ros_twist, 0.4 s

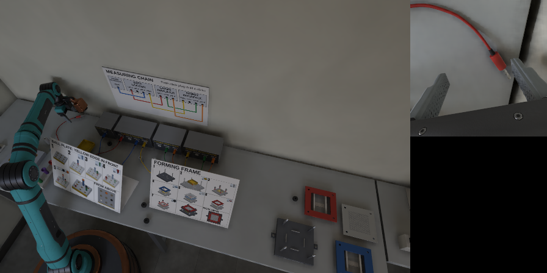R 879 75 57, 0 -11 -99, 100 -6 0, 85. Base. Camera -140 -725 1268, 57 -3 -82, -3 -100 1

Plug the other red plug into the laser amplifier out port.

twist: {linear: {x: 0.005, y: -0.010, z: -0.077}, angular: {x: 0.00, y: 0.00, z: 0.00}}
gripper: {position: 0.085}
cmd_vel: {linear: {x: 0.000, y: 0.000}, angular: {z: 0.000}}
